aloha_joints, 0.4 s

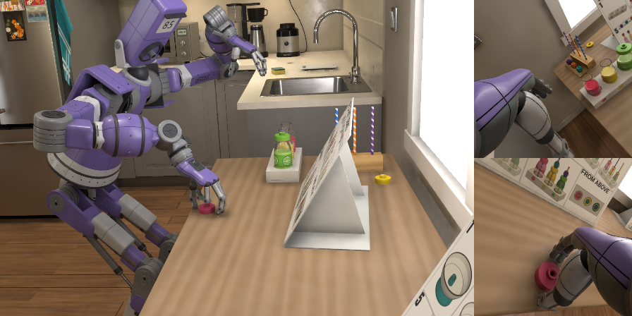R joints 88 89 -66 128 -132 62 -114, 461 -357 14, 0 0 -100, 97 -26 0, 66, tips 15 6 124, 23 88 126, 6 87 125, -10 41 66. L joints 127 55 -43 125 84 -115 61, 434 210 296, 0 0 -100, -100 0 0, 96, tips 15 12 123, 21 -106 124, 4 -106 125, -13 -107 122. Torso joints 305. Base. Camera 953 -1633 548, -29 92 -28, 96 28 -6
[2.220, 0.967, -0.744, 2.184, 1.471, -2.011, 1.056, 1.00, 0.015, 0.012, 0.123, 0.021, -0.106, 0.124, 0.004, -0.106, 0.125, -0.013, -0.107, 0.122, 1.530, 1.547, -1.150, 2.235, -2.309, 1.085, -1.986, 0.69, 0.015, 0.006, 0.124, 0.023, 0.088, 0.126, 0.006, 0.087, 0.125, -0.010, 0.041, 0.066, 0.305, 0.000, 0.000, 0.000]

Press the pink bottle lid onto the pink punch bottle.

[2.220, 0.967, -0.744, 2.184, 1.471, -2.011, 1.056, 1.00, 0.015, 0.012, 0.123, 0.021, -0.106, 0.124, 0.004, -0.106, 0.125, -0.013, -0.107, 0.122, 1.530, 1.546, -1.150, 2.234, -2.309, 1.086, -1.987, 0.54, 0.015, 0.013, 0.124, 0.023, 0.080, 0.126, 0.006, 0.079, 0.126, -0.010, 0.041, 0.066, 0.305, 0.000, 0.000, 0.000]
